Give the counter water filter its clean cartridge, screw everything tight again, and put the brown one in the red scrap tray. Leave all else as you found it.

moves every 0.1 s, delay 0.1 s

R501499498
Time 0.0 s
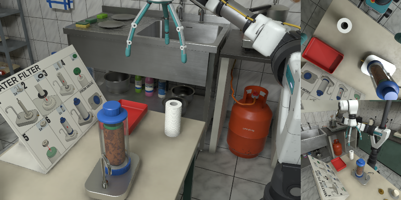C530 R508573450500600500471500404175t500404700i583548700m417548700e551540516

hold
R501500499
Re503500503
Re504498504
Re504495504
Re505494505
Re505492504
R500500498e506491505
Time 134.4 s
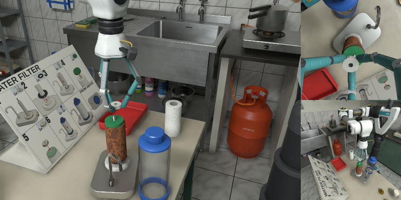C530 R478597411500600500401500483023t500483698i514510699m484511699e527520485

R527500518501511499500
R527501518501511499500
R528508519501511499500
R530517520500511500500
R532525521500511500500
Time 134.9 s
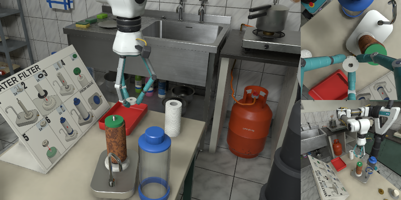C530 R489599419500600501400500498023t500483698i514510699m484511699e532520495

R532528521500511500500t500511497i478493492
R532529521500511499500
R530530520500511499500
R525535516500510499500
R518540510500510500500
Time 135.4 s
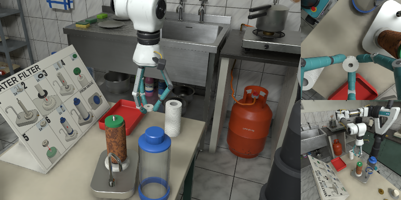C530 R501610427501600500401501512023t500483698i514510699m484511699e539525505

R512545505500510500500
R509548502501510500500
R508549502501510500500
R508550502500509500500
R508549503500509500500
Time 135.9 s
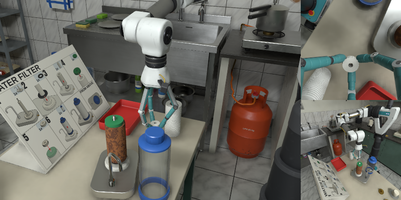C530 R505628430501600501403501526023t500483698i514510699m484511699e542534507

R507547503500509501500
R506540501
R504533499500504500500
R502527498
R501524498
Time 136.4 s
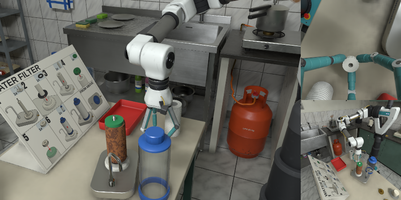C530 R507645431501600501406501534023t500483698i514510699m484511699e544544506

R501517499500500501500
hold
hold
hold
hold
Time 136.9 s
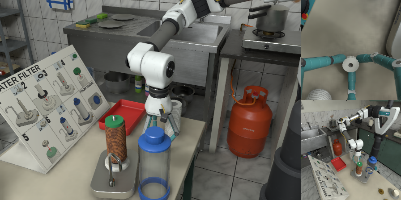C530 R507650431501600500406501535023t500483698i514510699m484511699e544547505

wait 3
R500501498
R500502498
R501503498
R501503499
R501503499
R501503499
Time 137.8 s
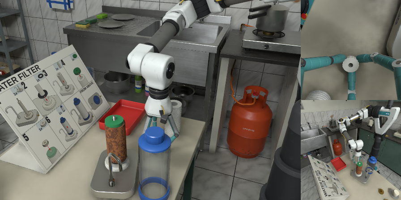C530 R507651431501600500406500535023t500483698i514510699m484511699e544548505

R501503499
R501503499
R501503498t499510497m525488489
R501502498
R501502499
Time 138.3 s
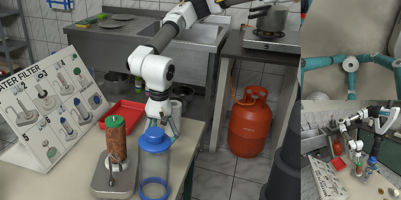C530 R507652431501600500406500535023t500483698i514510699m484511699e544549505

R500502499
R501503500
R501499499
hold
hold
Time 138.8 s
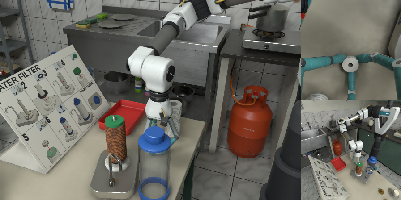C530 R507653431500600500406500535022t500482698i514510699m484511699e544549505

hold
hold
hold
R500499499t500507499i486496496m517492494
Rt500502500i497499499m504498499
Rt500499500i501500500m499500500
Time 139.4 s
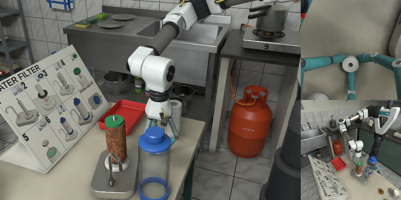C530 R507653431501600500406500535023t500482699i514510699m484511699e544549505

Rt500499499i501501500m499501500
Rt500498500i501501500m499501500
Rt500498500i502502500m499501500
Rt500493500i508505500m494503500
Rt500493500i510505500m493504500
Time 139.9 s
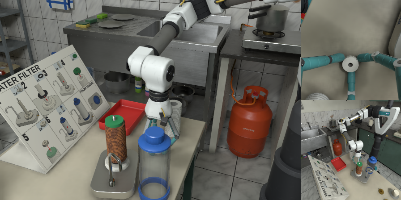C530 R507653431501600500406500535029t500479699i517511699m482512699e544549505

Rm494502500
Rt500498501i505501500
R501498499t500497501i505501500m498500500
R501493499i502500500
R501486499t500495500i503501500m496502500
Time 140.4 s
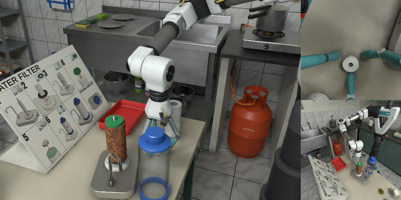C530 R507653431501600500406500535045t500472699i527515699m475514699e544549505

R500473499t500496500i501501500
R500466498
R500472498
R500483498
hold
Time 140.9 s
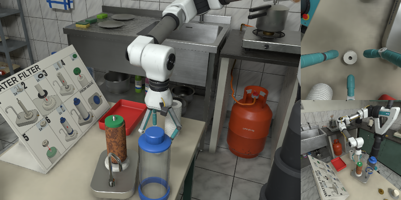C530 R507644431500600500406500535053t500467700i529517699m471516699e544544506

hold
hold
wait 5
R499480497t500496500i503502500m497502500
R497460495t500492500i506504500m494504500
R494442493t500493500
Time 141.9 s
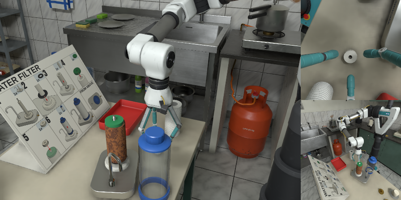C530 R507643431501600500406500535053t500467700i529517699m471517699e544543506

R493436492
R492432492
R490432492
R483438487
R475446481
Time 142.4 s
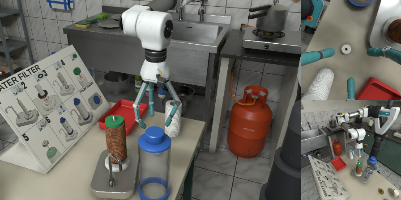C530 R504622429500600500406500535067t500459700i535520699m465520699e541532507

R468452476
R465458473
R465471474
R467485476
R468497478
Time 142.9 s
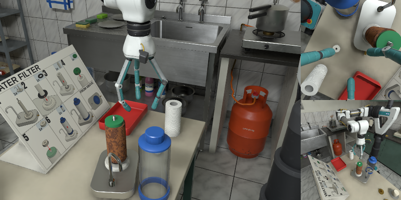C530 R492601421501600500406501535068t500459700i535520699m465520699e534523498

R468502479
R468504479
R469504480
R477503485
hold
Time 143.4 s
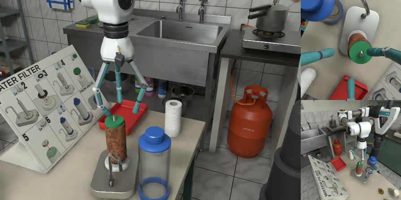C530 R480601413501600500406501535068t500459700i535520699m465520699e527524487

hold
hold
hold
R501500498t500501500i499499500m501499500
R500502498m500499500
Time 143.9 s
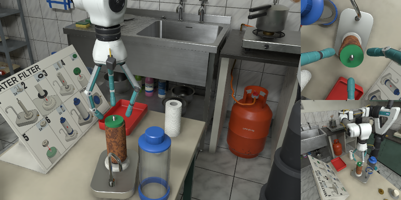C530 R476601411501600500406501535068t500459700i535520699m465520699e526524484

R500504497
R500506497
R500507497
R500507497
R500507497
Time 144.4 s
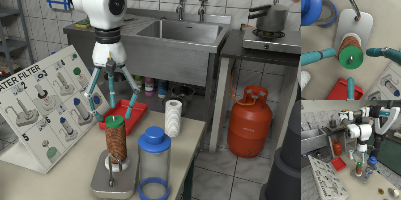C530 R476603410501600500406500535066t500460700i534520699m465519699e526525483

R500507498
R500508498
R500507499
R500506499
R501505499
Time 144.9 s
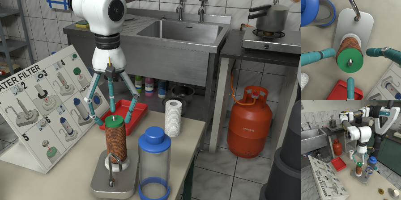C530 R475606410501600500406500535066t500460700i534520699m465519699e526527483

R501505498
R501505498
R501505498
hold
hold
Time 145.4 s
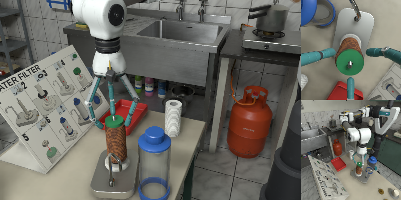C530 R475609410501600500406500535066t500460700i534520699m465519699e526528483

R501500499
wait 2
R501498500
Rt500503500i498499500m502499500
R501497500t500505500i496498500m504498500
Rt500505500
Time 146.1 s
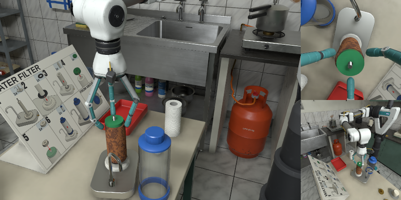C530 R475609410501600500406500535065t500461700i534519699m466519699e526528483

Rt500505500i496498500m504498500
Rt500505500i496498500m504498500
Rt500505500i496498500m504498500
Rt500501500i496498500m504498500
Rt500499500i496498500m504498500
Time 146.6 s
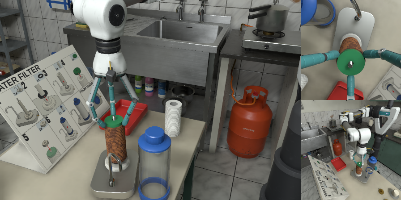C530 R476609410501600500406500535050t500469700i527516699m472516699e526528483

Ri496497500m504498500
Rt500501500i500499500m501500500
Rt500506499i495497499m506498499
Rt500511498i489495497m511495497
Rt500512497i485492496m514492496
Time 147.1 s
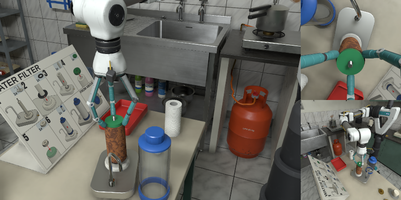C530 R475609411501600500406500535048t500468700i526514700m474515699e526528483

Ri485492496
hold
Rm514491496
Rm514492496
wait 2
R501499498
R501498498
R501496498
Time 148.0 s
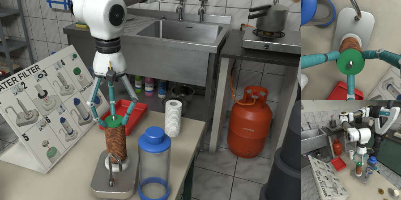C530 R476609410501600500406500535045t500471699i525514699m475515699e526528483

R501495498i485493496
R501494498
R502494499
R501493499
R501493500
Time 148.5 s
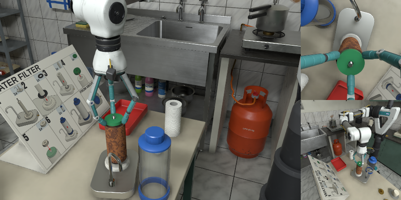C530 R476607410501600500406500535045t500471699i525515699m475515699e526527483

R501492500
R502493499
R502493499
R502494499
R501494499
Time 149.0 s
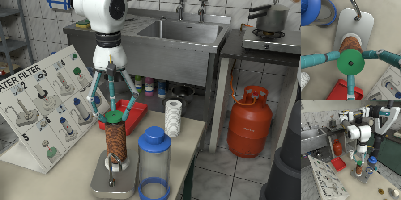C530 R476605411501600500406500535045t500471699i525515699m475515699e526526483

R501493499
R501493499
R501492498
R501491498
R501491498
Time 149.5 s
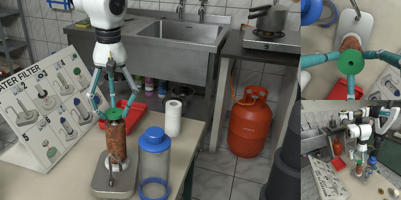C530 R476603411501600500406500535045t500471699i525515699m475515699e526525484

R501490498
R501490498t500509498m515493496
R501490498
R501491498
R501492498
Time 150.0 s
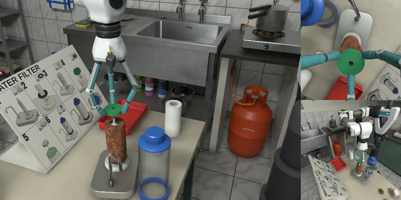C530 R476599410500600500406500535045t500471699i525515699m475515699e526523484

hold
hold
hold
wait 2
R510498490
R519496482i484493495
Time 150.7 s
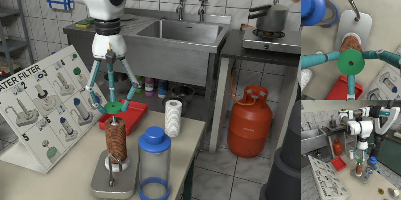C530 R476598410501600500406500535045t500471699i525515699m475515699e526522484

R528495476
R531494474
R532493474i486494496m514493496
R531493474
R531496474
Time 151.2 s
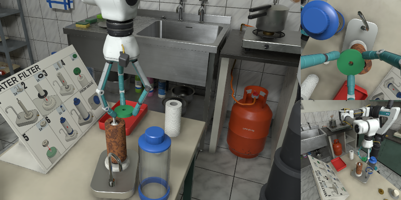C530 R485596403500600501406500535045t500471699i524515699m475515699e525521482

R530499474i485493496m515493496
R529502474
R528503475
R528504476
R528504477
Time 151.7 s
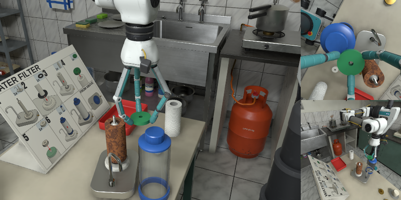C530 R496596393500600501406500535045t500471699i524515699m475515699e523521477

R521503483
hold
hold
hold
hold
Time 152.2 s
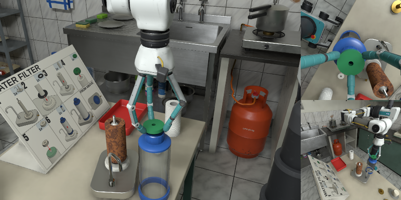C530 R503597388500600501406500535045t500471699i524515699m475515699e522522474

hold
R502500499
R502501500
R503502500
R503502500
R503502499
R502502499
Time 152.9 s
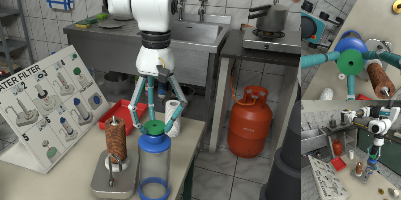C530 R504598388501600500406500535045t500471699i524515699m475515699e523523474

R501502499t500508499m516494496
R501502499
R501502499
R500502499
R501502500
